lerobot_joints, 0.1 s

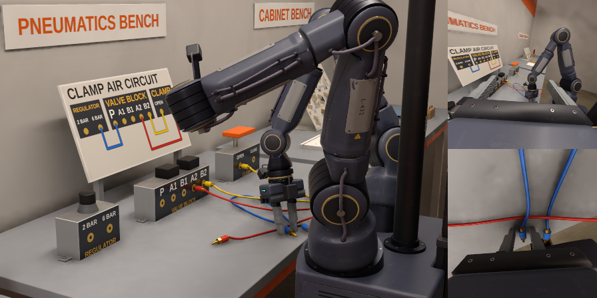R joints -31 37 -19 128 5 33 -138, 287 -94 14, -22 12 -97, -48 -87 0, 31. L joints 23 -11 -19 113 59 103 66, 307 247 401, 33 -94 -7, -94 -33 5, 110. Torso joints 526. Base. Camera -309 1337 587, 47 -85 -23, -88 -48 0
{"right_j1.pos": -31.4, "right_j2.pos": 37.2, "right_j3.pos": -18.7, "right_j4.pos": 127.7, "right_j5.pos": 4.5, "right_j6.pos": 32.6, "right_j7.pos": -138.2, "right_grip.pos": 28, "left_j1.pos": 22.9, "left_j2.pos": -10.7, "left_j3.pos": -19.0, "left_j4.pos": 112.6, "left_j5.pos": 59.3, "left_j6.pos": 103.0, "left_j7.pos": 66.3, "left_grip.pos": 100, "t1.pos": 526.2, "forward.pos": 0.0, "left.pos": 0.0, "turn_left.pos": 0.0}

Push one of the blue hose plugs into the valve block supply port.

{"right_j1.pos": -31.5, "right_j2.pos": 37.2, "right_j3.pos": -18.7, "right_j4.pos": 127.6, "right_j5.pos": 4.5, "right_j6.pos": 32.9, "right_j7.pos": -138.1, "right_grip.pos": 0, "left_j1.pos": 22.9, "left_j2.pos": -10.7, "left_j3.pos": -19.0, "left_j4.pos": 112.6, "left_j5.pos": 59.3, "left_j6.pos": 103.0, "left_j7.pos": 66.3, "left_grip.pos": 100, "t1.pos": 526.2, "forward.pos": 0.0, "left.pos": 0.0, "turn_left.pos": 0.0}
